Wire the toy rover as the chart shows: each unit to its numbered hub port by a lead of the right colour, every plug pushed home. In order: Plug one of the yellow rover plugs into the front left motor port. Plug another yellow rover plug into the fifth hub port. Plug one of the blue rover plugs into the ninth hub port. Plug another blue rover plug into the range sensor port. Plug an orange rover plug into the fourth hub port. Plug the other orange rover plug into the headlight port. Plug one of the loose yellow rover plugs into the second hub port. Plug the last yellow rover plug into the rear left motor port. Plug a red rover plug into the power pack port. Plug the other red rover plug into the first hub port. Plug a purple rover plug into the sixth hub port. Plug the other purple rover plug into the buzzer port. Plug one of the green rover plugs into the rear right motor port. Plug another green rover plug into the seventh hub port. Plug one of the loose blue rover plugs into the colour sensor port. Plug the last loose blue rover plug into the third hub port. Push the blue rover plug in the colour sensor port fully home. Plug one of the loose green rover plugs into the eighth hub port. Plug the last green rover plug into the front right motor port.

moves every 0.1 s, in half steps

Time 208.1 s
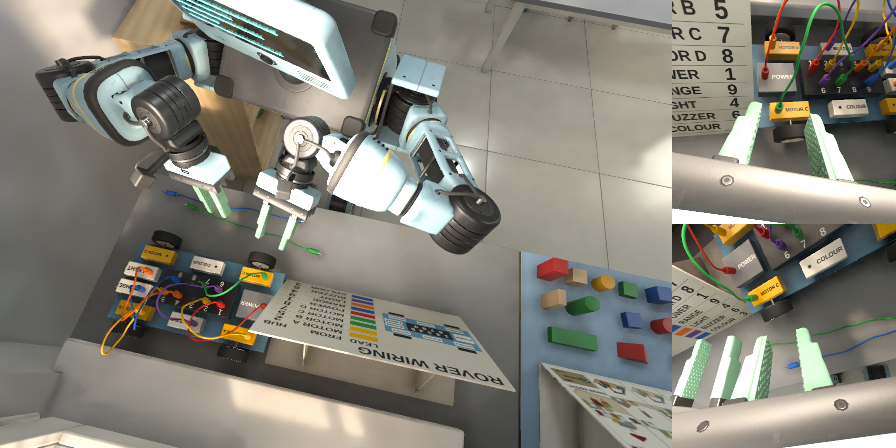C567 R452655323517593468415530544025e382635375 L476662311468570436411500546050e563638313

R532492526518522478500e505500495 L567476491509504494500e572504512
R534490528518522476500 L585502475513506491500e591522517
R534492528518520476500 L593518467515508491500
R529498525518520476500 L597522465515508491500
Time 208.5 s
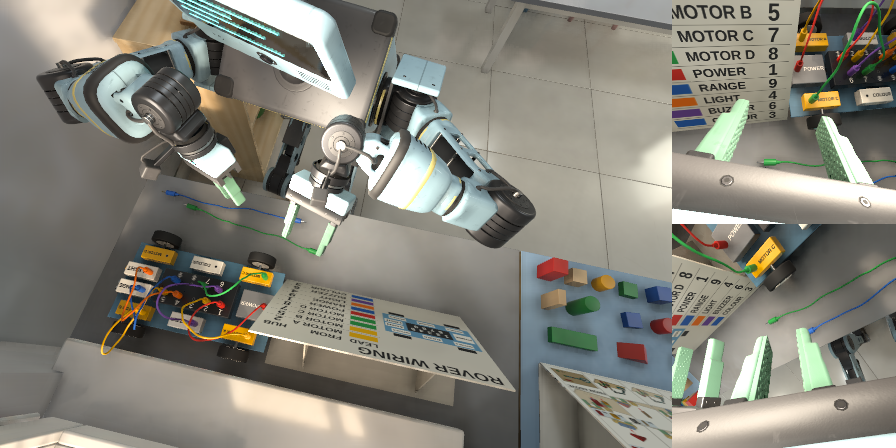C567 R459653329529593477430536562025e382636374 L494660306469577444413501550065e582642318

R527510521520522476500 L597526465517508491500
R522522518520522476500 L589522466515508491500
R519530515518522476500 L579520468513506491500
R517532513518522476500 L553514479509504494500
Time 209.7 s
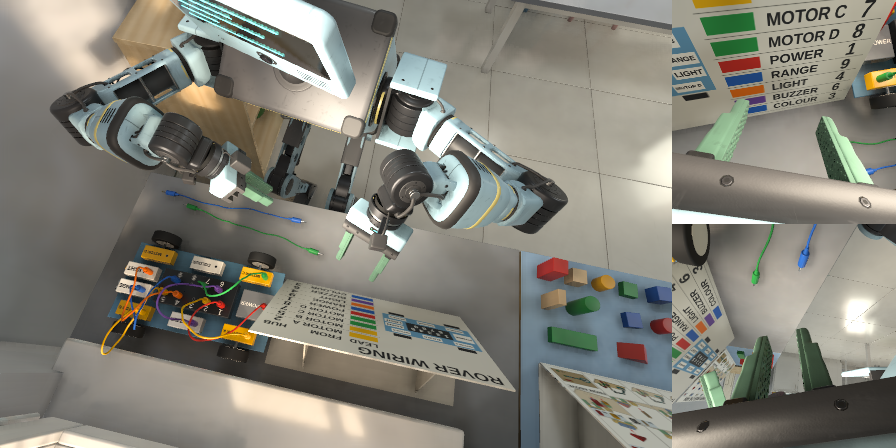C567 R472672339567573489490523597025e372659379 L517666298472586457417501556065e603651328

R518532511518522476500e481532520
R519532513518520476500e483534520 Le503494504
R517530513518520476500
R516534509516520478500
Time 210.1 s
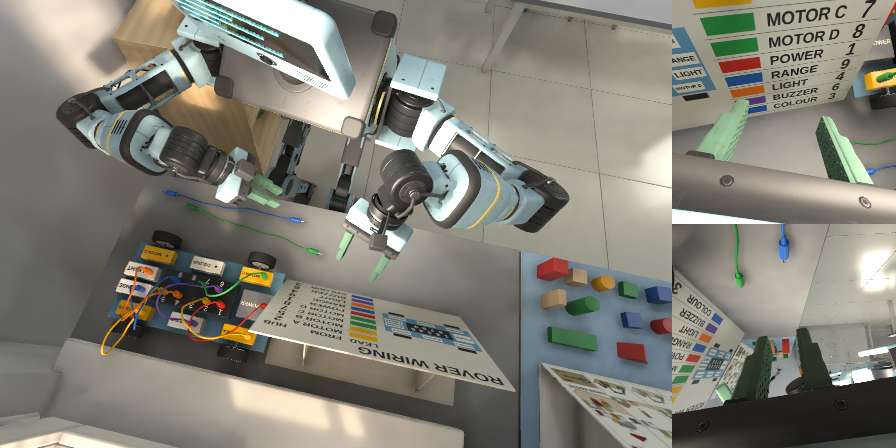C567 R476678342576563487507511599025e368667383 L517666298472586457417501556065e603650329

R516540507515518481500
R517554503510512488500
R518564498505506493500
R514554499
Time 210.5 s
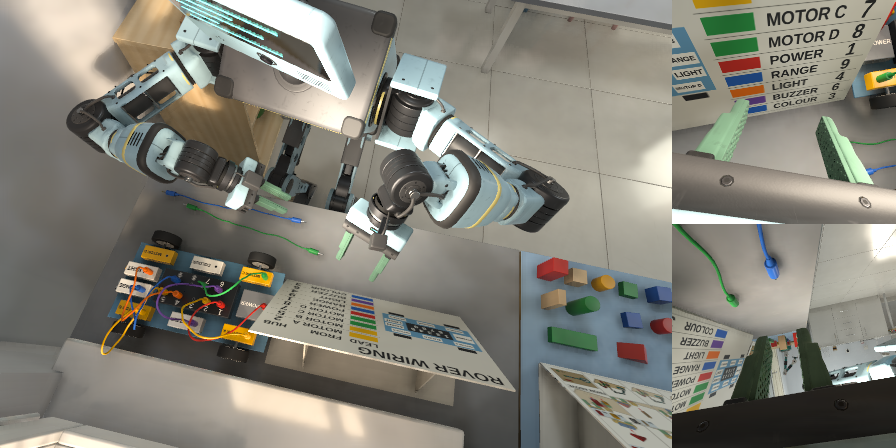C567 R480688343582555483519501598025e368676385 L517666298472586457417501556065e603650329

R508534498
R504516499
hold
hold
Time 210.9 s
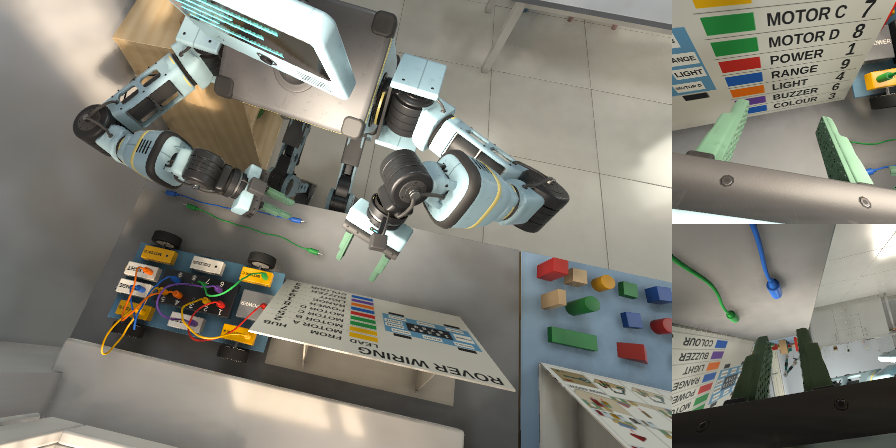C567 R481695343582554483520500598025e368679385 L517666298472586457417501556065e603650329

hold
R504516499
R508534498500502500500
R512550498e506520501
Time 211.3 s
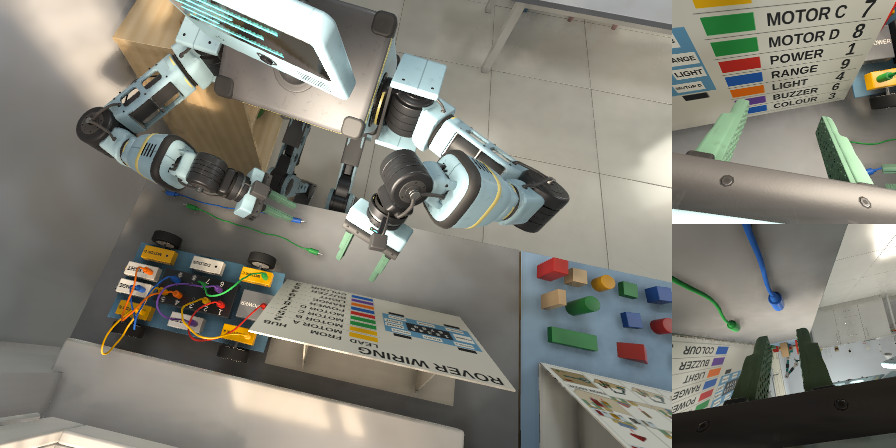C567 R483700342582554483521500598025e369681385 L517666298472586457417501556065e603650329

R512556498
R510542498
R506524499
R502510498
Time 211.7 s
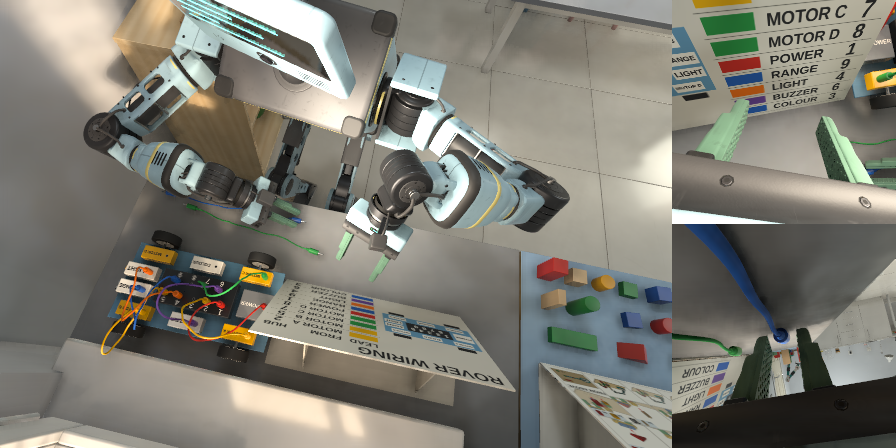C567 R484708342582554483521500598025e371686385 L517666298472586457417501556065e603650329

hold
hold
R500500500500500500475
hold
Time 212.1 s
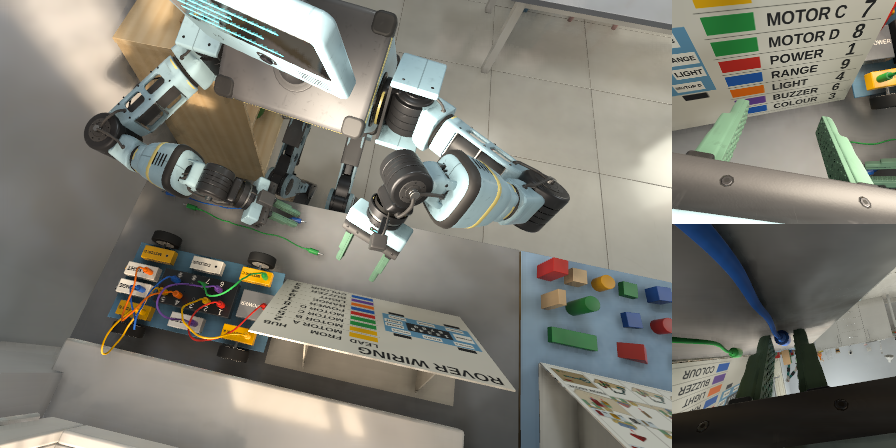C567 R484708342582554483521500598013e371686386 L517666298472586457417501556065e603650329

hold
hold
R498496500
R494482503
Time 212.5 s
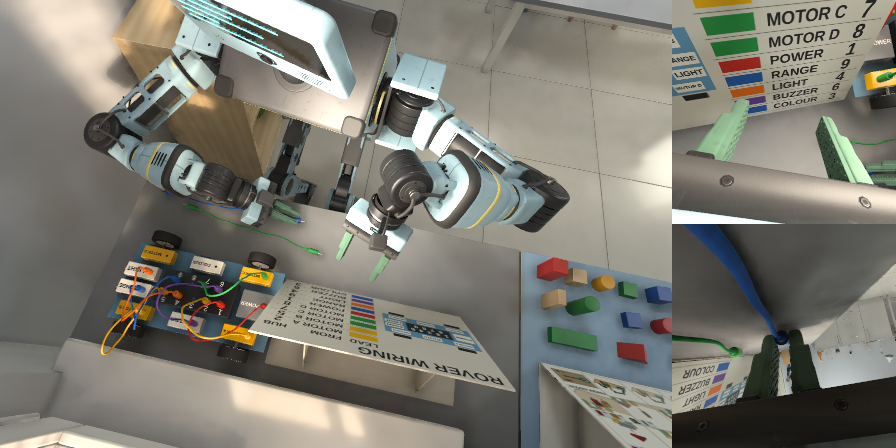C567 R484707342582554483521500598012e370686386 L517666298472586457417501556065e603650329

R490466502
R483442495500500502500
R475422487503500506500
R471410477504500507500e493436487
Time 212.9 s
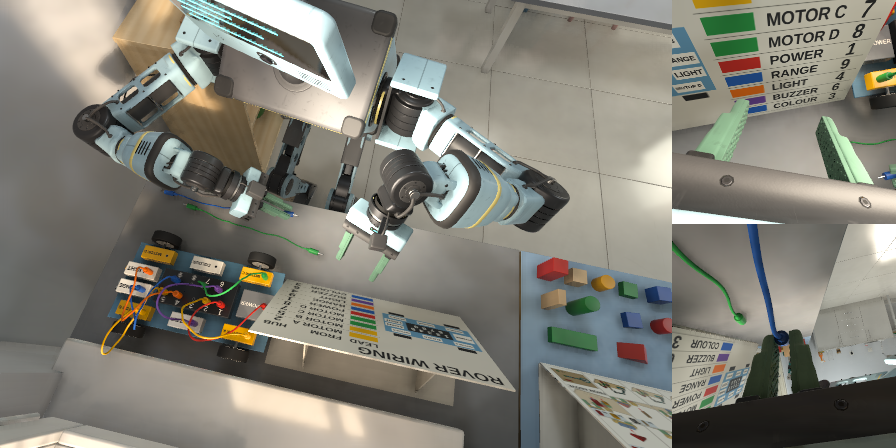C567 R480693340581557483521499598012e369679385 L517666298472586457417501556065e603650329

R470408471502500508500e497434486
R467408468502500508500
R467408468502500510500
R467408468502500510500
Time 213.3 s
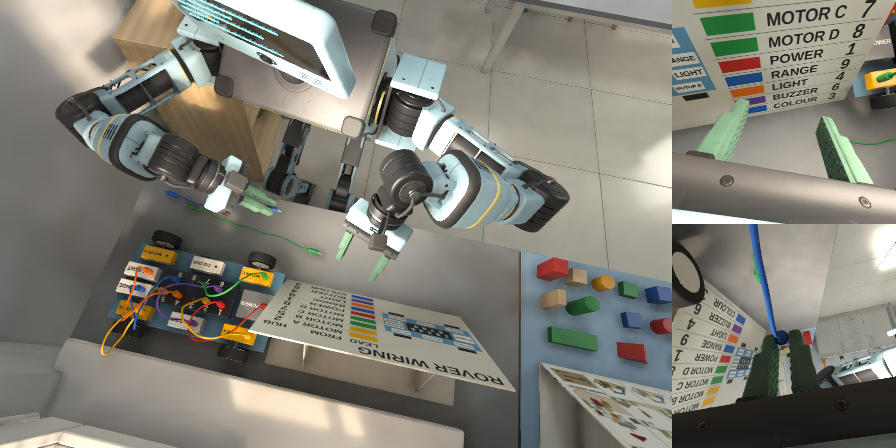C567 R473675334577562484521500598012e369665382 L517666298472586457417501556065e603650329

R467408466502500510500
R465408468502500510500 L494502503
R466410470502500508500 L487504509
R469424478501500506500e513448493 L466508523500504500500
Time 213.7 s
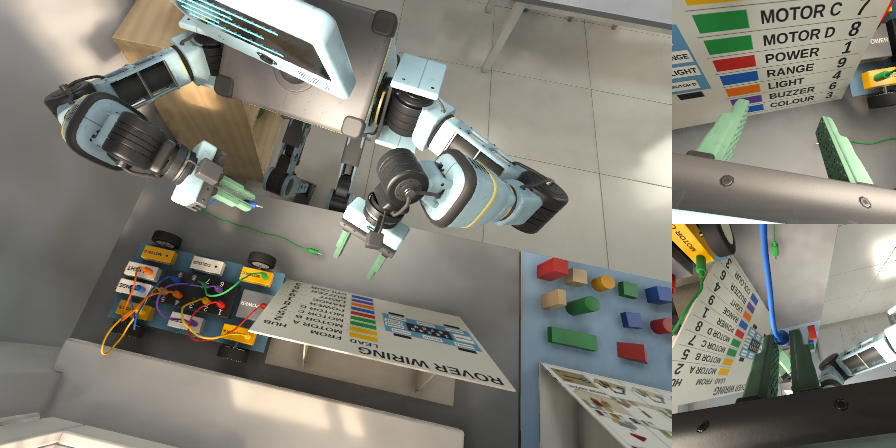C567 R465653326572567485521500598012e372653378 L515667299472586457417501556065e602650328

R473440487501500504500 L444512537500508500500
R477456496 L428516547500510500500
R478464502 L423518552500510500500
R478470502 L421518556500510500500e430484465
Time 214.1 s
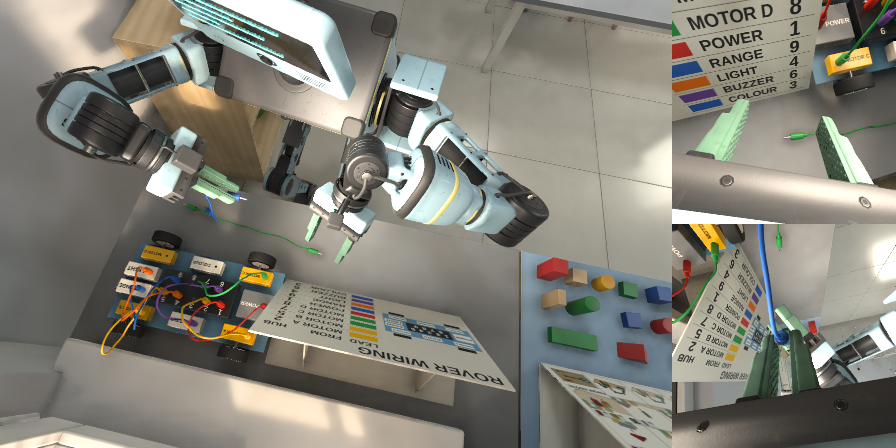C567 R460644326571568485521500598012e373646379 L501670308469586459421501561065e590648320

R480468504 L421516556500510500500e424482468
R484466503 L421518556500510500500e417488470
R488464502 L419520555500510502500e413490474
R496454501 L419518553500510502500
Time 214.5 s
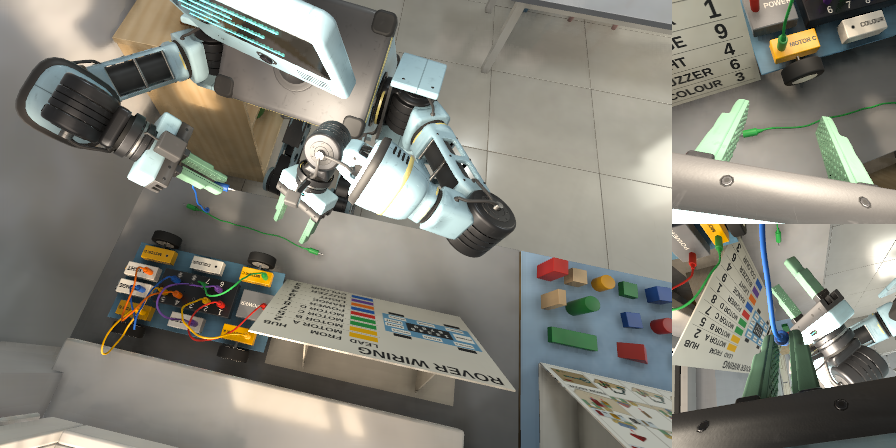C567 R456635326571568485521499598012e373643380 L481675322466586462426501568065e572645314

R500444502500500498500 L420514550500510500500
R504428499498500492500 L423516554500510500500
R504410497495500485500 L421518554500510502500
R504400499495500483500 L423518554500510502500e407496504
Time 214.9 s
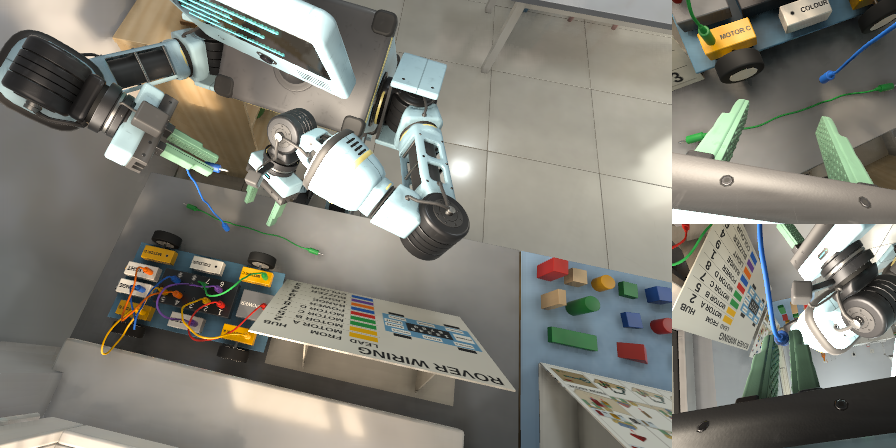C567 R457618326577562484521500598012e377636378 L463678334463586464431501573065e550644311

R502402500497500482500 L428516549500510500500e418492508
R502426500497500484500 L448512537500508500500
R502454502498500490500 L468508523
R502480500499502496500 L485504509
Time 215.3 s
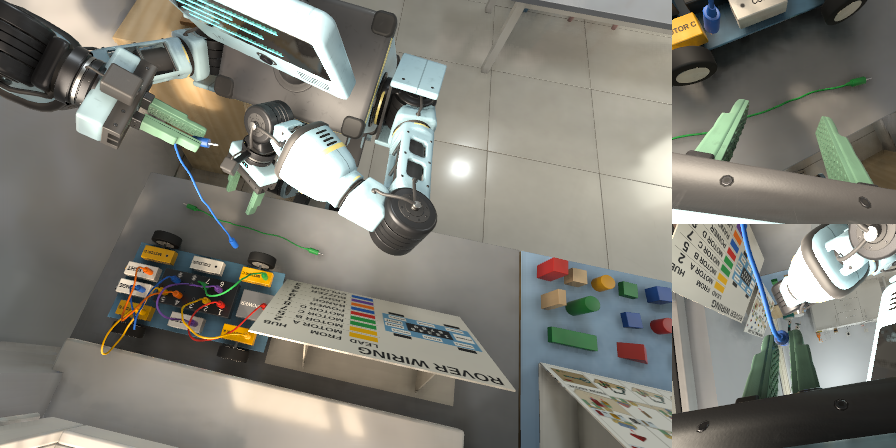C567 R457603326582555483520499598012e381630378 L453681341462586466435501576065e536643313

L496500503500502500500
hold
hold
hold
